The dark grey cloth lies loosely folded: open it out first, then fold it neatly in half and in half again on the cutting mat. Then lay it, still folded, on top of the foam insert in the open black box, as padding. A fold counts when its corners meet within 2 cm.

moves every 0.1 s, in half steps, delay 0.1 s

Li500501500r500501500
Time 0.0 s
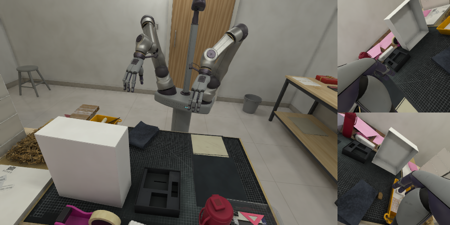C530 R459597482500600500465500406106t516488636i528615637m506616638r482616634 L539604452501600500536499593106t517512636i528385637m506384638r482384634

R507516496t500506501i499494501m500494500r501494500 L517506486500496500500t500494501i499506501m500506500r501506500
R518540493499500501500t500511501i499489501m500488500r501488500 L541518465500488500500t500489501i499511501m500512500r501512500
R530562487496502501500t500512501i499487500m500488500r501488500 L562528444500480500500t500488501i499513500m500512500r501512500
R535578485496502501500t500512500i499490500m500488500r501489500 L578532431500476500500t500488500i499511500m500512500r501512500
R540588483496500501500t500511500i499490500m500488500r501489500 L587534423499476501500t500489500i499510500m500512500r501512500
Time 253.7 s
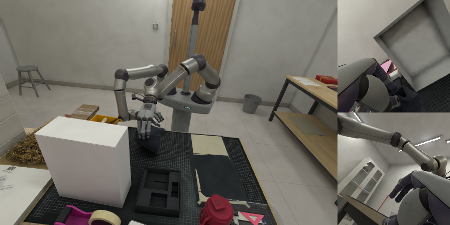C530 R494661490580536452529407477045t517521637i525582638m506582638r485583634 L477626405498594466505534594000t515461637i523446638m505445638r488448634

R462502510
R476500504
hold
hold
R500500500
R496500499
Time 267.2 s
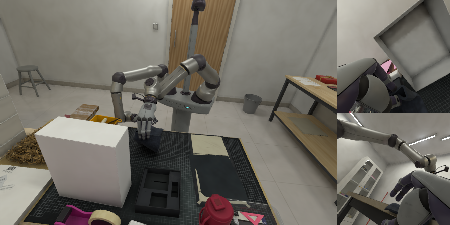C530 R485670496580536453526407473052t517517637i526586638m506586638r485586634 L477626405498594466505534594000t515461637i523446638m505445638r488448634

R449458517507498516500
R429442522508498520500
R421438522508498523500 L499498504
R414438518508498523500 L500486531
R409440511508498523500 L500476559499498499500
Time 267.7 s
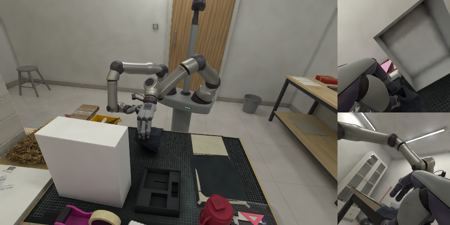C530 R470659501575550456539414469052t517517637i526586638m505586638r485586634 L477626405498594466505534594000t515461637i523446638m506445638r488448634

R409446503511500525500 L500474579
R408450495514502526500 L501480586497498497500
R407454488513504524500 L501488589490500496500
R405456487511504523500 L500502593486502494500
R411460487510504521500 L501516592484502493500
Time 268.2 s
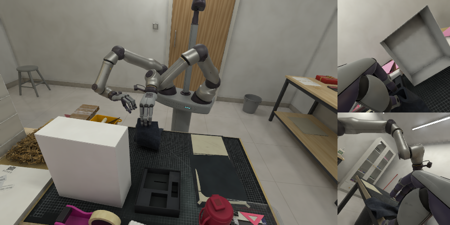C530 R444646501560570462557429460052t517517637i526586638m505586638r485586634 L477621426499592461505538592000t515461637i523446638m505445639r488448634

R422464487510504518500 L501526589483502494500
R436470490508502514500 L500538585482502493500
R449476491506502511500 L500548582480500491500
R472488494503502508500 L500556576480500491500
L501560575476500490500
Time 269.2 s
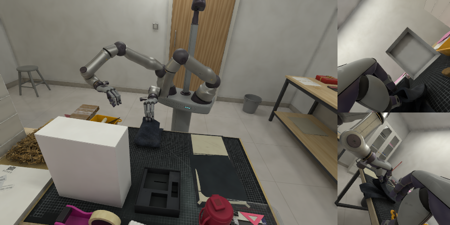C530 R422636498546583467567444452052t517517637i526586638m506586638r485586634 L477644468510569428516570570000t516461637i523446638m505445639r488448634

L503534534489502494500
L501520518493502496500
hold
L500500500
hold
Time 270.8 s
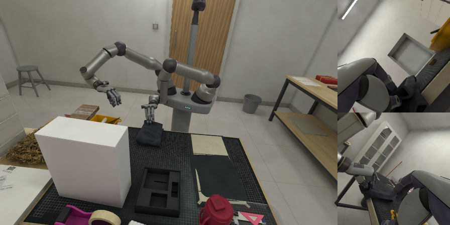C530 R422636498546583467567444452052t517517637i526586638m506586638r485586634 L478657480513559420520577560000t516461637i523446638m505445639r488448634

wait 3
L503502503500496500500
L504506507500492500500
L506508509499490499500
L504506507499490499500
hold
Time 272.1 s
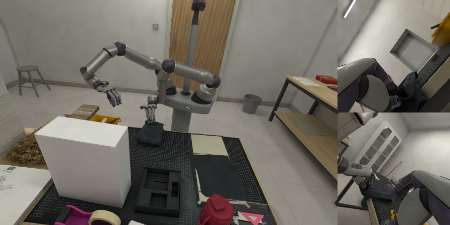C530 R422636498546583467567444452052t517517637i526586638m506586638r485586634 L479658482519558421516578561000t516461637i523446638m505445639r488448634

Lt501505499i501485501m500486500r498474503
L501502501t501523500i503467501m500468500r497465501
L501504504t501529500i503467499m500470500r498477499
L500504508499500501500t500523500i502479498m500482499r499490498
L500502514t500509500m500493499r500495498
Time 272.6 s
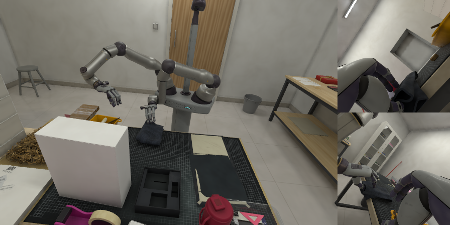C530 R422636498546583467567444452052t517517637i526586638m506586638r485586634 L480659482519558421516578561045t517478637i525417639m506417639r485415636

L500502517499500499500t500501500i500499500
L501504518499500499500
L501504524
L501506527
L500508525499500499500
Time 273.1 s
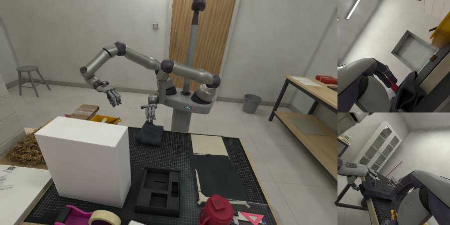C530 R422636498546583467567444452052t517517637i526586638m506586638r485586634 L480660487518557420516579559060t516487637i526410638m505410638r485410634

L500508520
L500506511
hold
hold
hold
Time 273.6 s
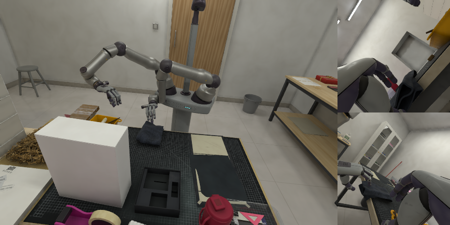C530 R422636498546583467567444452052t517517637i526586638m505586638r485586634 L480661491519556419516579559060t516487637i526410638m506410638r485410634

L499528496499502496500t500505500i500495500m500495500r500495500
L497554489496504490500t500508500i501492500m500492500r499492500
L501544476494502491500
L506520466494500497500
L506506460
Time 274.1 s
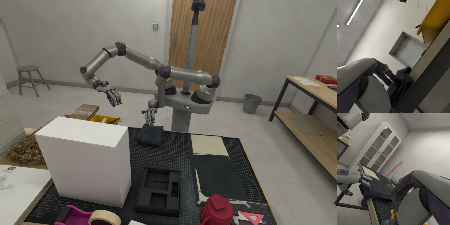C530 R422636498546583467567444452052t517517637i526586638m506586638r485586634 L480669487521553417521580556074t516494637i527403638m506403638r484403634

L504500459497502500500
L503498463
L502498470
L500498483
L501500493
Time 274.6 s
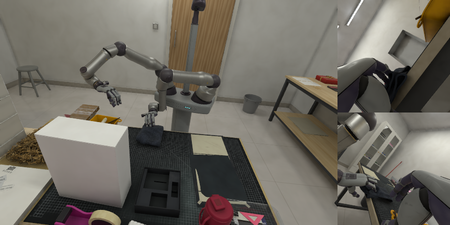C530 R422636498546583467567444452052t517517637i526586638m506586638r485586634 L481669478520551416521581555076t516495637i527402638m506402638r484402634

hold
hold
Li500501500
L500502506t500497500i500504500m500504500r500504500
L500502517501500499500t500491500i499509500m500510500r501510500
L498502527t500489500i499512500m500512500r501512500
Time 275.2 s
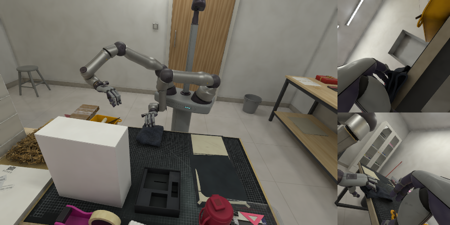C530 R422636498546583467567444452052t517517637i526586638m506586638r485586634 L481669478520551416522581555073t516493637i527403638m505404638r484404634

L498500535t500489500i499512500m500511500r501510500
L498498541t500497500i500499500m500506500
L500492537t500498500m500504500
L500484528t500498500r500501500
L500480517t500499500i500503500r500502500
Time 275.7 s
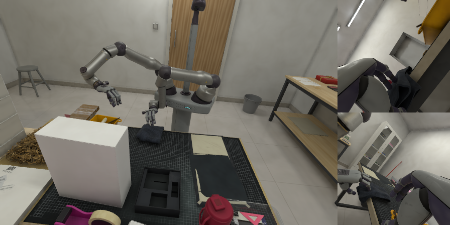C530 R422636498546583467567444452052t517517637i526586638m505586638r485586634 L481668488520551417522581555055t517483637i526407638m505417638r485416634

L503480508t501485497i499513499m500505498r500502500
L501482501t500498500i500502500m500500499r500501500
L503488497i500503500m500499500r500499500
L503496494i500503500
L503500494
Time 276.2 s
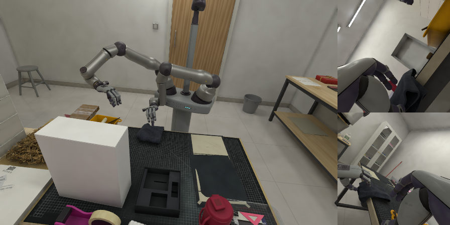C530 R422636498546583467567444452052t517517637i526586638m506586638r485586634 L481663489520551417522580555047t517478637i526413638m505418637r485417634

L501500496
hold
hold
hold
hold
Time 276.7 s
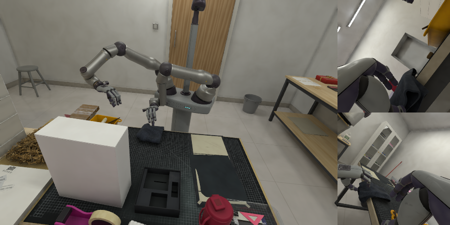C530 R422636498546583467567444452052t517517637i526586638m506586638r485586634 L482663488520551417522581555046t516479637i525417638m505417638r485417634

hold
L501500499t500502500i500498500m500498500r500498500
L503502497t500508500i501493500m500493500r499493500
L501504496t500513500i501487500m500487500r499488500
L501508496t500515500i501486500m500486500r499486500
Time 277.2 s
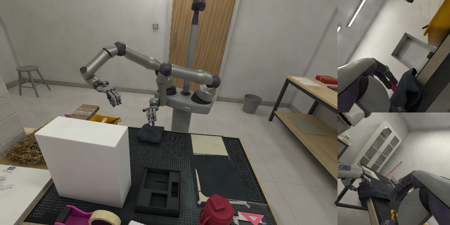C530 R422636498546583467567444452052t517517637i526586638m505586638r485586634 L482664488520551417522581555055t516484637i526413638m505413638r485412634

L501508496i501490500m500490500
L500508494
L500508492
L501506487
L501504484
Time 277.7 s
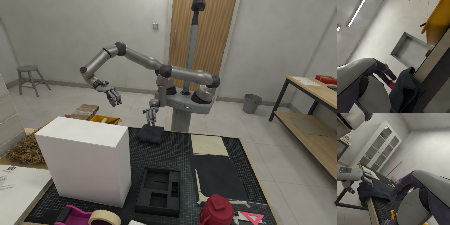C530 R422636498546583467567444452052t517517637i526586638m506586638r485586634 L482666486520551417522581555080t516497637i527401638m505401638r484400634

L500500483
L499498482
L497496480
L499496482
L499496484
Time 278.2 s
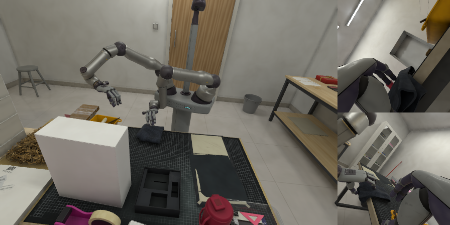C530 R422636498546583467567444452052t517517637i526586638m505586638r485586634 L482666481521551417522580555080t516497637i527401638m506400638r484400634

hold
L500498497
hold
hold
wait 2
L500502494t500499500i500503500m500502500r500502500
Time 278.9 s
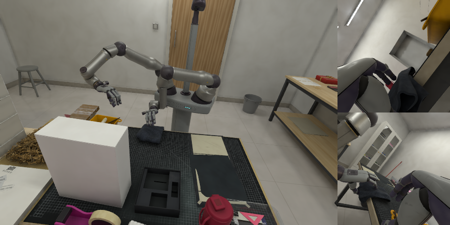C530 R422636498546583467567444452052t517517637i526586638m505586638r485586634 L482665480520551417522580555080t516497637i527401638m505400638r484400634

L500504489t500493500i499508500m500508500r501508500
L500502489t500489500i499512500m500512500r501512500
L501498493t500489500i499512500m500512500r501512500
L503492497t500490500i499511500m500511500r501511500
L501488501t500491500i500505500m500505500r500505500
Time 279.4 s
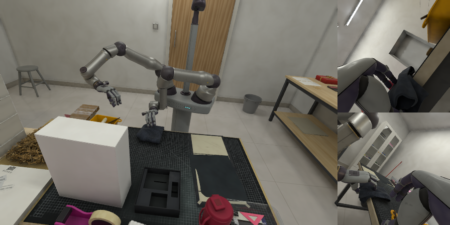C530 R422636498546583467567444452052t517517637i526586638m505586638r485586634 L482665477520551417522580555053t516485637i526415638m506415638r485415634

L501488504t500501500i500501500m500501500r500505500
L503488506t501488498i499509499m500505499r501506500
L501488507t502474494i499517497m500510498r501507500
L501488507t503466491i498521495m500513497
L501490507t502479494m500510498r501506500
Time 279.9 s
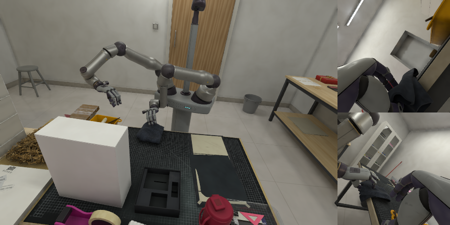C530 R422636498546583467567444452052t517517637i526586638m505586638r485586634 L482662479520551417522580555022t518465634i524429636m506424637r486423634

L501494507t500497500i500505500m500506500r501508500
L501496504t499505502i500502501m500502501r501507500
L503498503t499506503m500501501r501506500
Lt499506502i500502500m500502501r500505500
Lt500504502i500501501
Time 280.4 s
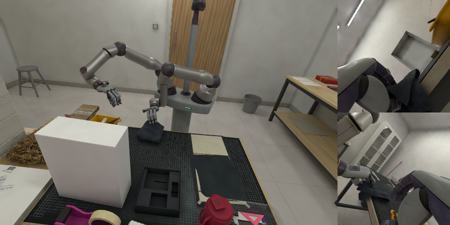C530 R422636498546583467567444452052t517517637i526586638m506586638r485586634 L483660480520551417522580555014t517462635i524434637m506431636r487433634

Lt500503501r500503500
Lt500502501r500502500
Lm500501500r500502500
Lr500502500
Lt500501500
hold
L499496501501500501500t500501500i500499500m500499500r500499500
L497488503t500503501i500495501m500495501r499492500
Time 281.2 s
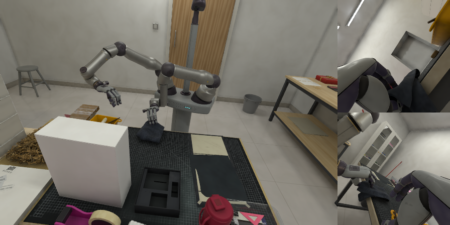C530 R422636498546583467567444452052t517517637i526586638m506586638r485586634 L483660480520552417522580555017t517468636i524434638m505434637r487438634

L497480503t500506501i501490501m500491501r499488500
L499474501t500506500i501491500m500491500r499491499
L500472503t500504500m500494500r499491500
L500472503
L499474501i500499500
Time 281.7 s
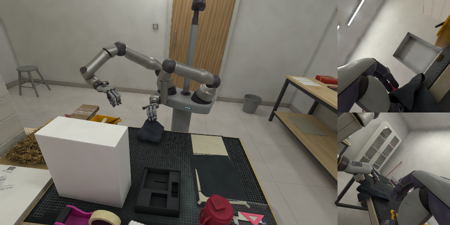C530 R422636498546583467567444452052t517517637i526586638m505586638r485586634 L482654481520552417522580556034t516474637i525424638m506423638r486425634

L500476500
L501478499
L501482499
L499490499
hold
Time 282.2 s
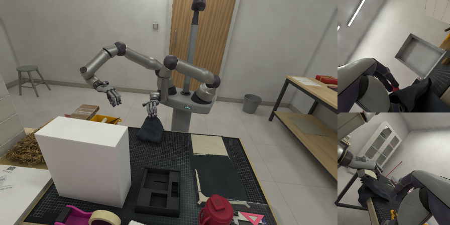C530 R422636498546583467567444452052t517517637i526586638m505586638r485586634 L482648481520552417522580556035t516474637i525423638m505423638r486422634

L500500500
hold
hold
hold
hold
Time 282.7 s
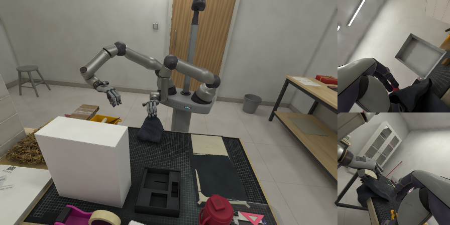C530 R422636498546583467567444452052t517517637i526586638m505586638r485586634 L482648481520552417522580556035t516474637i525423638m505423638r486422634

hold
hold
hold
hold
hold
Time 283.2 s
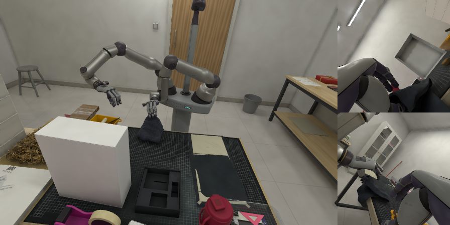C530 R422636498546583467567444452052t517517637i526586638m506586638r485586634 L482648481520552417522580556035t516474637i525423638m506423638r486422634

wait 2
Lt500498500i500501500m500501500r500501500
L501500501t500494500i500505500m500505500r500505500
L500502503499498499500
L501504504t500495500i500505500m500505500r500505500
L501506504t500495500i500505500m500505500r500505500
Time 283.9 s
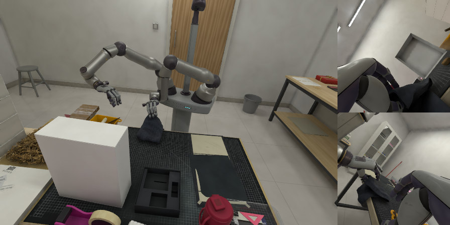C530 R422636498546583467567444452052t517517637i526586638m506586638r485586634 L482648481521551417522581555025t517469637i524428638m505427638r486427634

L501506504t500496500i500505500m500505500r500505500
L501506504t500495500i500505500m500505500r500505500
Lt500495500i500505500m500505500r500505500
L501504501t500495500i500505500m500505500r500505500
L501504501t500495500i499505500m500505500r500505500
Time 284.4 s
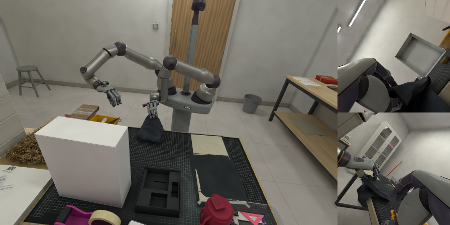C530 R422636498546583467567444452052t517517637i526586638m505586638r485586634 L483650482521551417522581555011t517463637i524435638m505435638r487435634

Lt500495500i499506500m500505500r500505500
Lt500494500i499506500m500505500r500505500
Lt500493499i499507499m500506499r500505500
Lt500497499i499508499m500507499r500505500
Lm500508498r500505500
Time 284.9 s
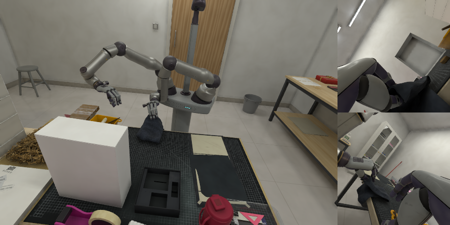C530 R422636498546583467567444452052t517517637i526586638m505586638r485586634 L483650482521551417522581555005t517461638i523440639m506440639r488442634

Li500503499m500508499r500504500
Lt501485496i499507497m500504497
Lt502477493i499511496m500505496
Lt502471490i499515494m500507495
hold
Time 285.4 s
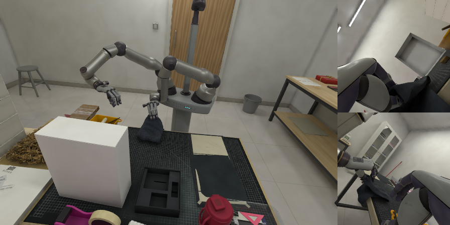C530 R422636498546583467567444452052t517517637i526586638m506586638r485586634 L483650482521551417522581555003t517461638i523442639m506441639r488447634

hold
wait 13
L500480477511504506500
L502456453520506511500
L502442439525506514500
L497442438525506514500
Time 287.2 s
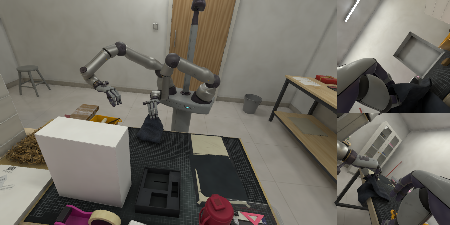C530 R423636498546583467567444452052t517517637i526586638m506586638r485586634 L483646477517558421519577561002t517460638i523442639m506441639r488447634

L496442431527502516500
L496444428528500514500
L495448426527500513500
L495450424527500513500
L495456421525500509500
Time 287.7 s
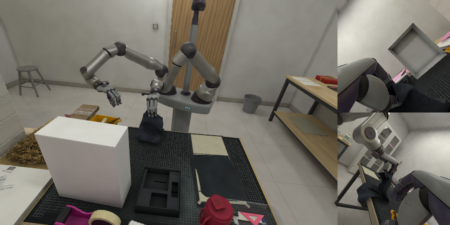C530 R422636498546583467567444452052t517517637i526586638m505586638r485586634 L481632459507578438511561578002t516461638i523442639m506441639r488447634

L495462418523500509500
L495470415521500507500
L493478414520500509500
L493488417517498506500
L495496421514498506500
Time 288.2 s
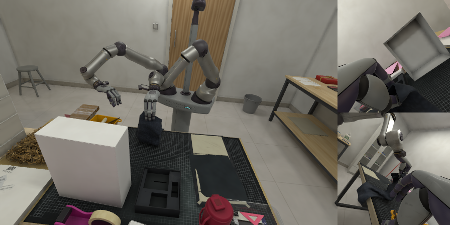C530 R422636498546583467567444452052t517517637i526586638m506586638r485586634 L480623437501590456506543590002t516461638i523443639m505442639r488447634

L495502432511498506500
L496504448508498503500
L497502472
hold
hold
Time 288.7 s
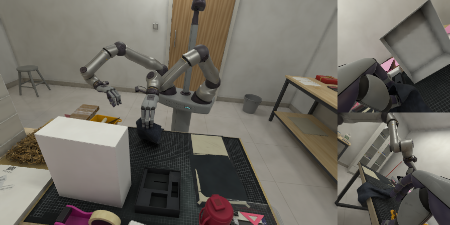C530 R422636498546583467567444452052t517517637i526586638m506586638r485586634 L479623421499594466504534594002t516461638i523443639m505442639r488447634

hold
hold
hold
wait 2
L499504484501500501500
L497506469
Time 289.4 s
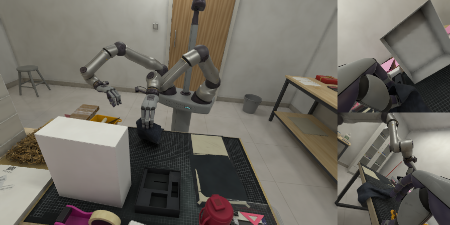C530 R422636498546583467567444452052t517517637i526586638m506586638r485586634 L479623421499594465503535594002t516461638i523443639m505442639r488447634

L500506463500502500500
L499506467
L499506467500502500500
L499506473
L501506484500502500500
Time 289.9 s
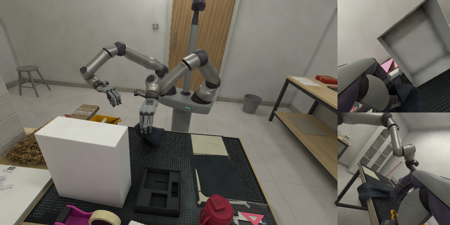C530 R422636498546583467567444452052t517517637i526586638m505586638r485586634 L478625412498594466505534594002t516461638i523443639m506442639r488447634

hold
L500498500
hold
hold
hold
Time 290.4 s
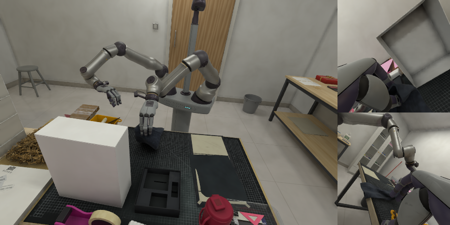C530 R422636498546583467567444452052t517517637i526586638m505586638r485586634 L478625410498594466505534594002t516461638i523443639m506442639r488447634

hold
hold
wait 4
R533506504497498494500t500497500i500503500m500504500r500503500
R566512507494498486500t500496500i500504500r500504500
R583516507493498484500
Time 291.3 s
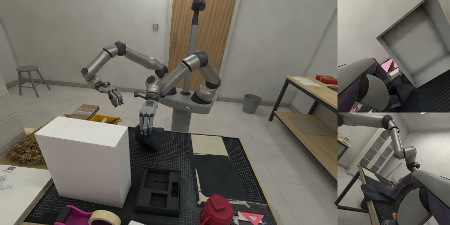C530 R428637499549581466566441453055t517516637i526587638m505588638r485588634 L478625411498594466505534594002t516461638i523443639m506442639r488447634

R589518510492496483500
R592518510492494483500
R593520509492496480500
R593526503492496480500
R588536497489496480500
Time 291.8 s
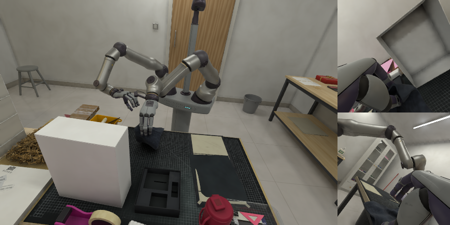C530 R453642501562568462556427460060t516513637i526589638m505589638r485590634 L478625411498594466505534594002t516461638i523443639m506442639r488447634

R582546489489498480500
R579554483487500479500
R576556480486500477500
R572556479487500476500
R571550478489500480500
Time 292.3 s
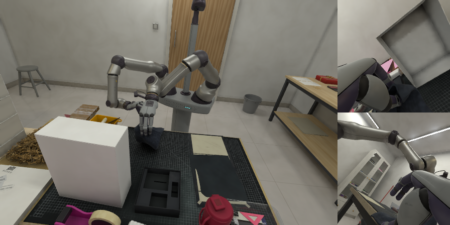C530 R476655497575550456540413471060t516513637i526589638m506589638r485590634 L478625411498594466505534594002t516461638i523443639m505442639r488447634

R568542478492500486500
R558532479493500487500
R544524485493500490500
R524514490
hold
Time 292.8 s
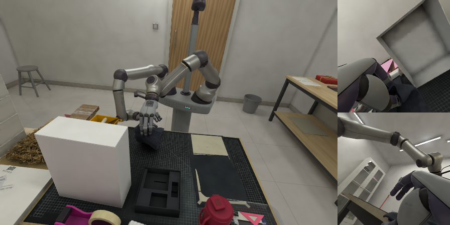C530 R492664492581536453529407477060t516513637i526589638m505589638r485590634 L478625410498594466505534594002t516461638i523443639m506442639r488447634

R500500500
R500500500501500499500
hold
hold
R504500484501502499500
R509502466504504499500
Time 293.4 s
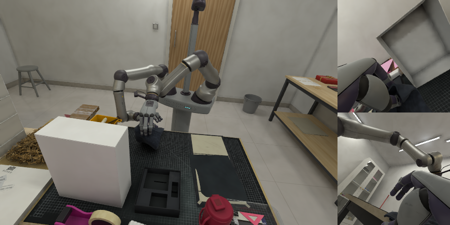C530 R492664491581536453528407477060t516513637i526589638m505589638r485590634 L478625411498594466505534594002t516461638i523443639m505442639r488447634

R513504459506504497500
R513502459507504496500
R510500462507504496500
R509500469507504496500
R506500477
